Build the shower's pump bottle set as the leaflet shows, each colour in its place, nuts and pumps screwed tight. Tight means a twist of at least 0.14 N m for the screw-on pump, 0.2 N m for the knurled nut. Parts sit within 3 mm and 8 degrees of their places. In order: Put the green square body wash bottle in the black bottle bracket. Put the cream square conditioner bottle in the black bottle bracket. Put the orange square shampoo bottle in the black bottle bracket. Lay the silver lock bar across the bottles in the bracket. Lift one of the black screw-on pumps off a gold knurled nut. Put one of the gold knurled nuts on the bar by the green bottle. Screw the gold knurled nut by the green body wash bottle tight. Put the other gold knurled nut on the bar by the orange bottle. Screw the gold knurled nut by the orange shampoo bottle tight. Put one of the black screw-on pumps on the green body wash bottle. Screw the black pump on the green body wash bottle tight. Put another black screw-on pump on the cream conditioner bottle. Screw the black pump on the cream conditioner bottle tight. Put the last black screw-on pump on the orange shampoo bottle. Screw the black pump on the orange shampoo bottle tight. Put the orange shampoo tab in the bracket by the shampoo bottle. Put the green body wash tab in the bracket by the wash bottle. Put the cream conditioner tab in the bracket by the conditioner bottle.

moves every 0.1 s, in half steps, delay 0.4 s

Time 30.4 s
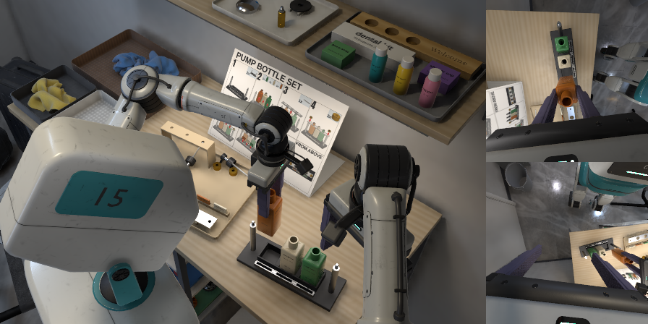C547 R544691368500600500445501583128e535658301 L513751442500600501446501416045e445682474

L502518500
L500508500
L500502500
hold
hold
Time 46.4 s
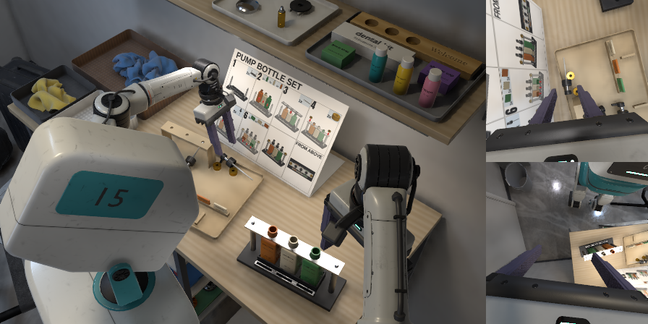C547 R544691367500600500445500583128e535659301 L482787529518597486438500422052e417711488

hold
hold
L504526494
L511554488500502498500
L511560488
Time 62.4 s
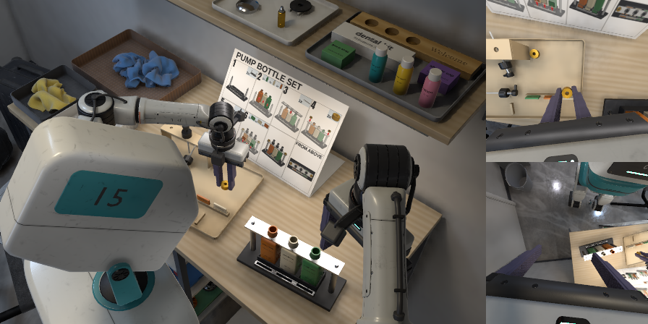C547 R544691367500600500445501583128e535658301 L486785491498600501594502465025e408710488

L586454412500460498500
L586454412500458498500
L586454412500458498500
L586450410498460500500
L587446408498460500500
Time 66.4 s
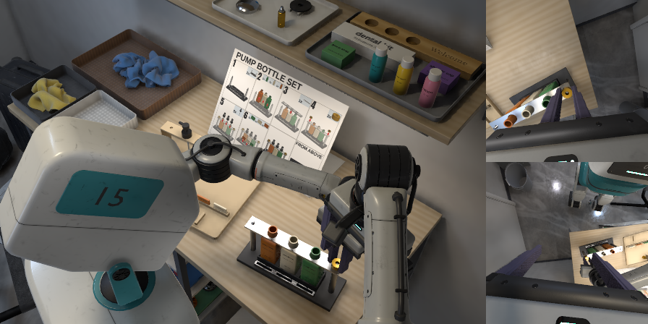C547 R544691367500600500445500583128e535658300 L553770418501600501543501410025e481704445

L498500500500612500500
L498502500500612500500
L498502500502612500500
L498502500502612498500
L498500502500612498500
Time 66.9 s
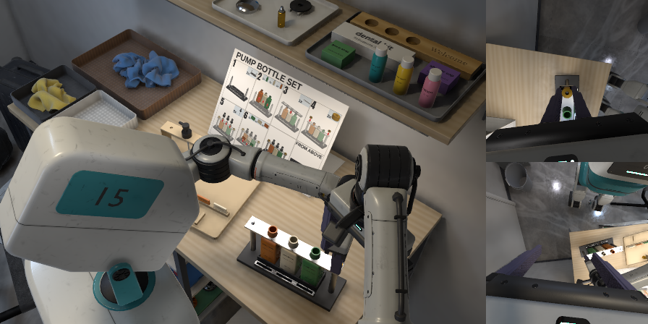C547 R544691367500600500445500583128e535658300 L552770417502600500440501420025e481705445

L498500502500612500500
L500500502502612500500
L500500502502612498500
L500502502502612498500
L500502502502612498500
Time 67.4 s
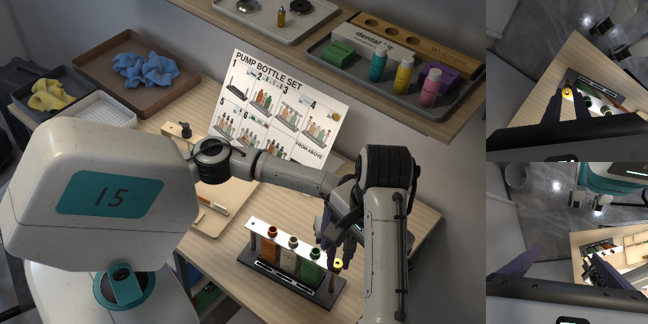C547 R544691367500600500445500583128e535658300 L551771418502600498400502505025e481706445

L502500502500612498500
L502500502500612500500
L502500502500602498514
L502500502500562498510
L502500502500522500500
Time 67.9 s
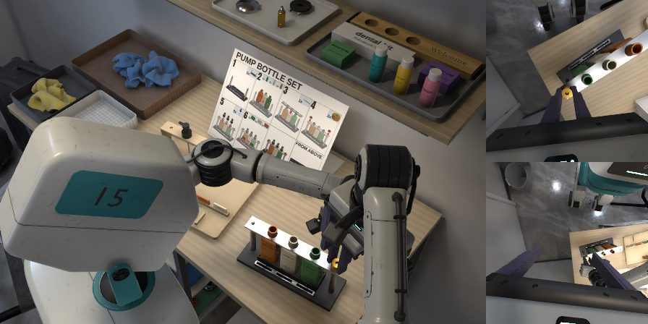C547 R544691367500600500445500583128e535658300 L551771419500600498467502594025e482706443

hold
hold
hold
hold
hold
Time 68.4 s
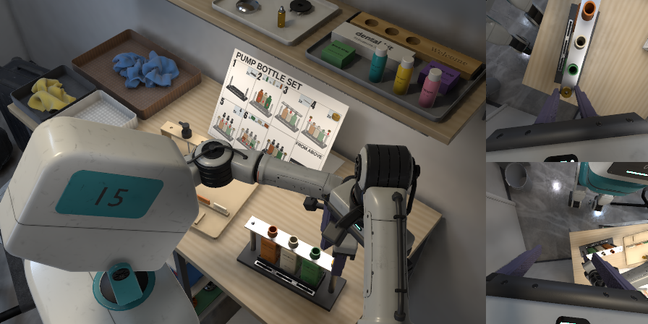C547 R544691367500600500445500583128e535658300 L552771419499600498517502599035e482706443

L500500500500454498500
L502500498500408498500
L502500500500394500500
L500500498500392500500
L500500498500392500500
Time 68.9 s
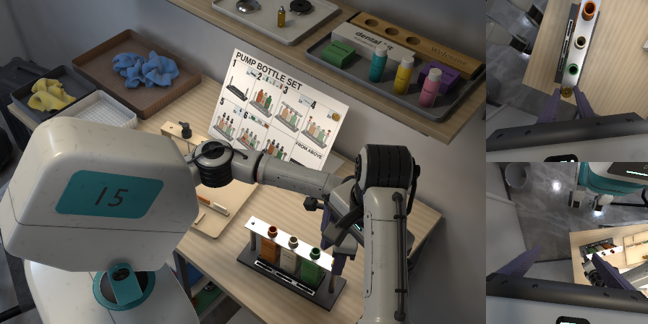C547 R544691367500600500445500583128e535658300 L552771419500600498502502600035e481706444

L500498500500394500500
L500498500500394500500
L500500500500392500500
L500500502500392498500
L500500500500392498500
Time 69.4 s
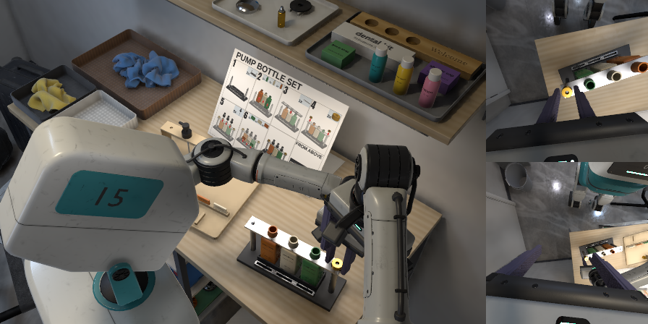C547 R544691367500600500445500583128e535658300 L551770418501600499415502553035e481706444

L500500500498392500500
L500500500498394500500
L500500500500394500500
L500500498500392500500
L500500498500392500500
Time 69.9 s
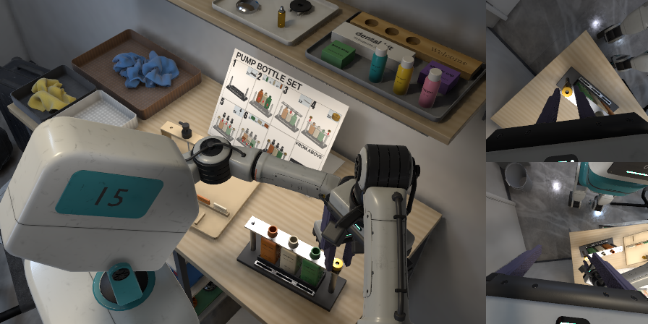C547 R544691367500600500445500583128e535658300 L552770418502600501412502453035e481705445

L500500500500394500500
L498500500500394500500
L498500500500392498500
L500500500498392498500
L502500500498394500500
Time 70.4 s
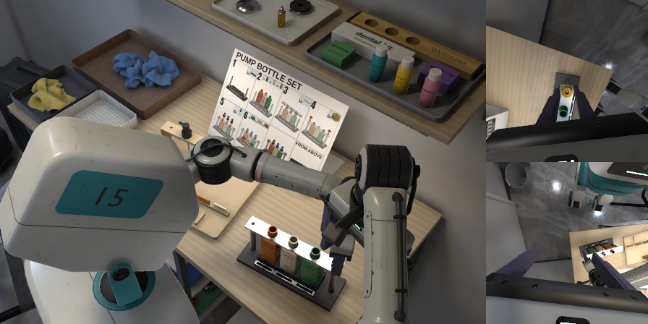C547 R544691367500600500445500583128e535658300 L552770418500600502485502401035e481705444

L502500500500394500500
L500500498500392500500
L498500498498392500500
L500500500498392500500
L500500500500392500500
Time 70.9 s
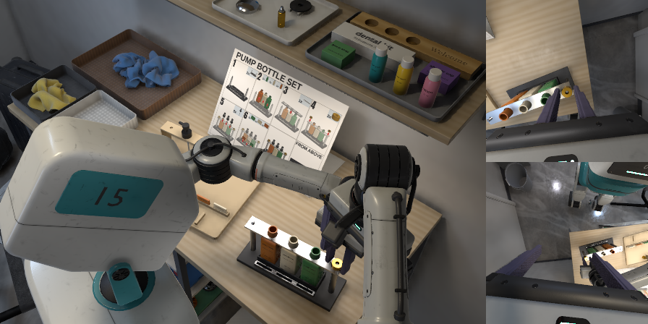C547 R544691367500600500445500583128e535658300 L553770418499600501583501445035e481704444

L500500500500394500500
L500500500500394500500
L500500500500400500484
L500500500500438500500
hold
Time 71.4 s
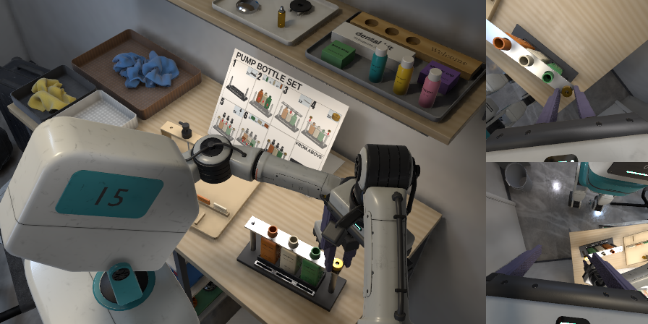C547 R544691367500600500445500583128e535658300 L553770419500600499590501544035e481704444

hold
L498500500500508500500
L498500500500546500492
L498500500500588502500
L498500500500604502500
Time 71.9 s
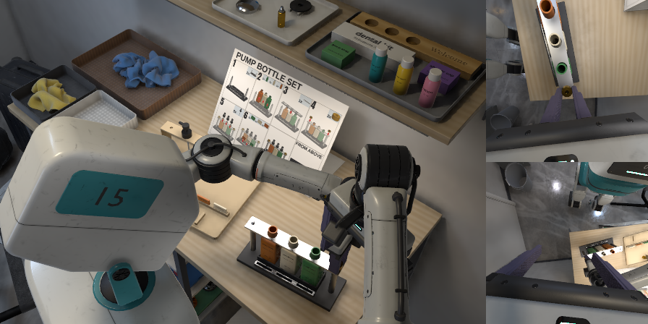C547 R544691367500600500445500583128e535658300 L552770419500600499559500581026e481703444

L498500500500606500500
L498500500500606500500
L498500502500608500500
L498500502502608500500
L498500502502606500500
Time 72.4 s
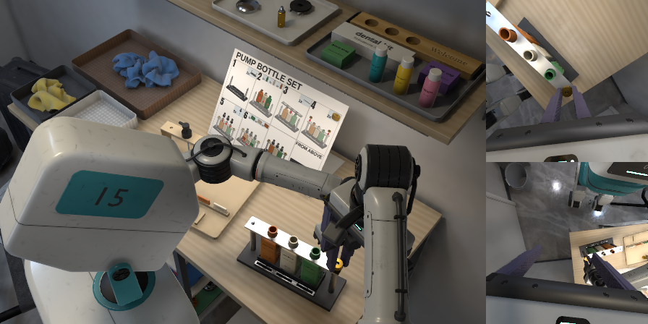C547 R544691367500600500445500583128e535658300 L553770419500600500598500517025e481704444

L500500502502606500500
L500500500502608502500
L500502500502608502500
L502502500500608500500
L502500498500606500500
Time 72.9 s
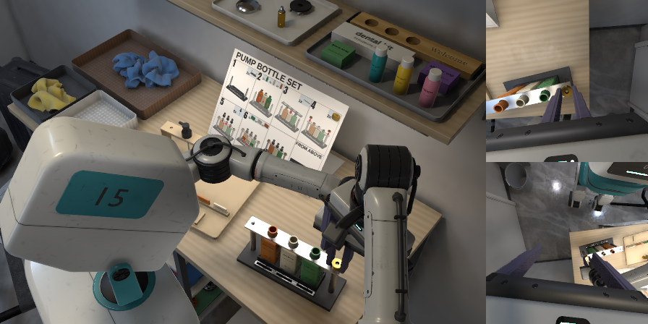C547 R544691367500600500445500583128e535658300 L553770418500600501565501424025e481705445

L502500498500606500500
L500500498500608500500
L500500498500608500500
L500500496500608500500
L498500496500608500500
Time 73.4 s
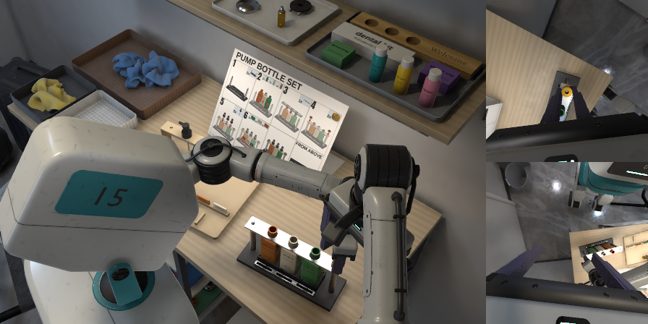C547 R544691368500600500445501583128e535658301 L552771418500600502468502405025e481705444

L498500498500608502500
L498500498502606502504
L500500498502606500500
L500500496500608500500
L500500498500608502500
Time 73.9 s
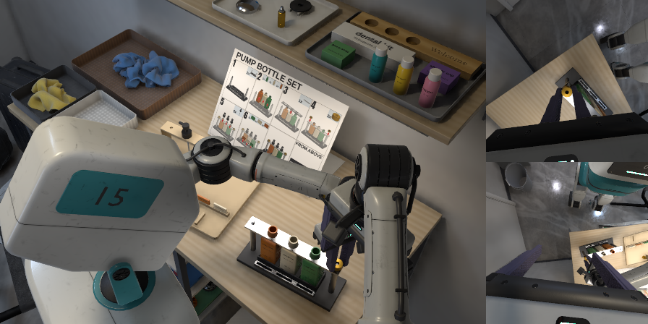C547 R544691368500600500445500583128e535658300 L552771418502600501405502469025e481706445

L498500498500608502500
L498500498500608500500
L498500498500608500500
L498500498500606502500
L498500498502598502515
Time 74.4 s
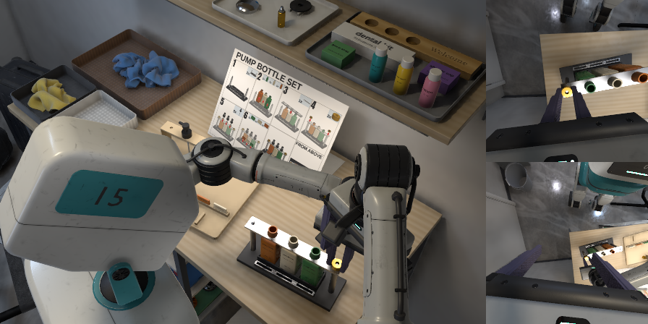C547 R544691367500600500445500583128e535658300 L551771419502600500432501574025e481706444

L498500498502562500510
L498500498500522500500
hold
hold
hold
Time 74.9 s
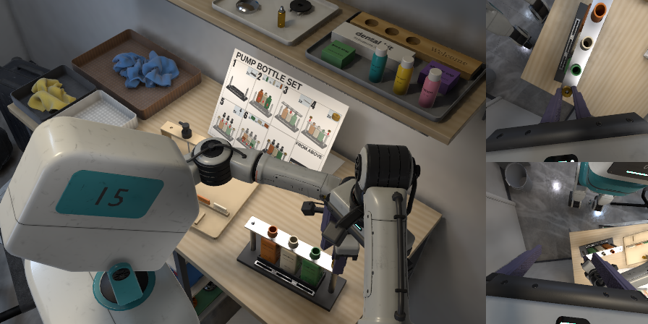C547 R544691367500600500445500583128e535658300 L552771419501600499511501599025e481706444

hold
hold
L500500502500450500500
L502500502500402500500
L502500502500386500500
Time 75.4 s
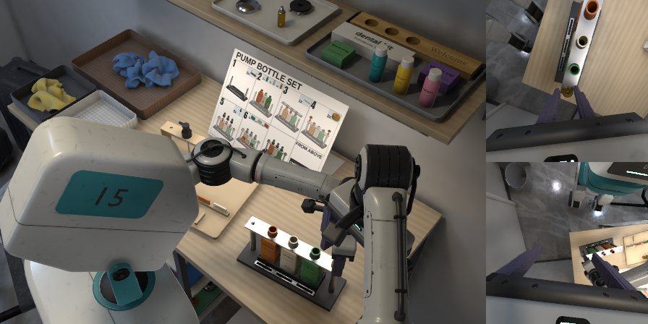C547 R544691367500600500445500583128e535658300 L552771419501600499515501599035e481706444

L500500500500384500500
L498500500500386500500
L500500500500386500500
L500500500500384500500
L500502500500384500500
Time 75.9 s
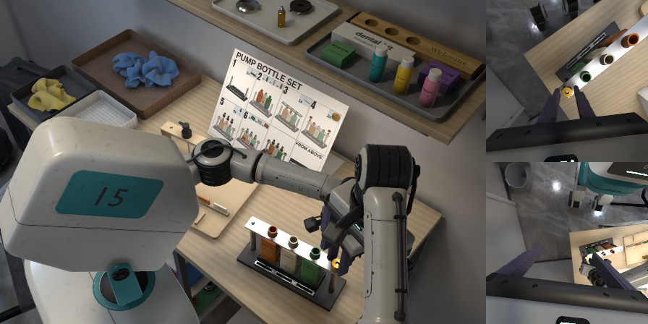C547 R544691367500600500445500583128e535658300 L551771419501600500447501585035e481706444

L498502502500386500500
L498500502500386500500
L500500500500386500500
L500500500500386498500
L500500500500386498500
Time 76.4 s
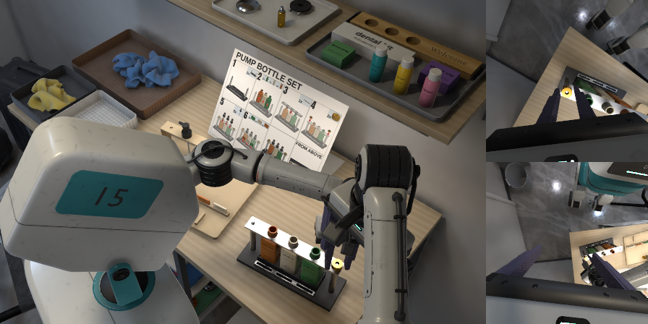C547 R544691367500600500445500583128e535658300 L551771418500600501402501480035e482706443

L500500500500384500500
L502500498500384500500
L502498498500386500500
L500500500500386500500
L500500502502386500500
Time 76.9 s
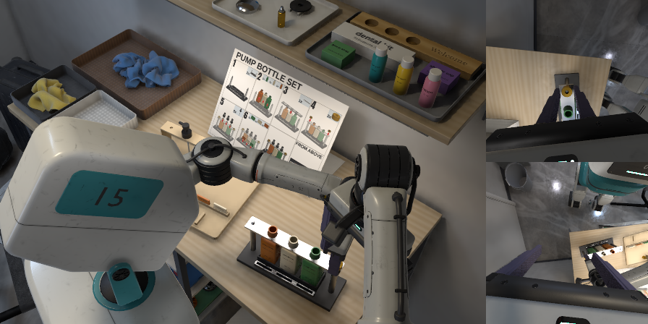C547 R544691367500600500445501583128e535658300 L552771418499600501475501403035e481705444

L502500502502386500500
L502500500500384500500
L500500500500384500500
L500500502502386500500
L500500500502386500500
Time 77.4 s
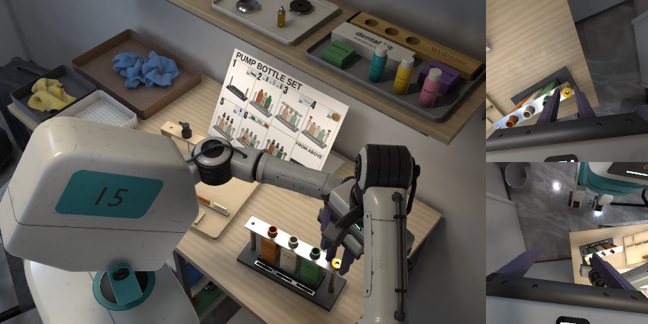C547 R544691367500600500445500583128e535658300 L553771418498600501575502434035e482705443

L500498498500386500500
L500498498500386500500
L500500500500392500484
L500500500500434500500
L498500502500478500500
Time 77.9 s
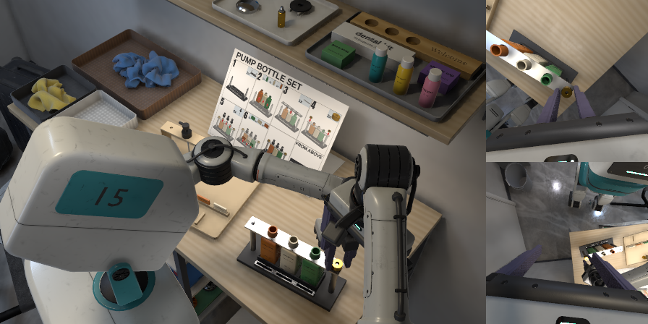C547 R544691367500600500445500583128e535658300 L553771419498600499593502538035e482704443

hold
L500500500
hold
hold
hold
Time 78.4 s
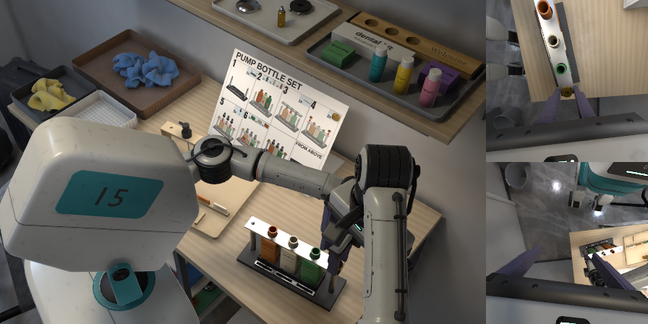C547 R544691367500600500445500583128e535658300 L552771419499600499561502579035e481704444

hold
hold
L500500500500508500500
L500502500500546500492
L500502500500586500500
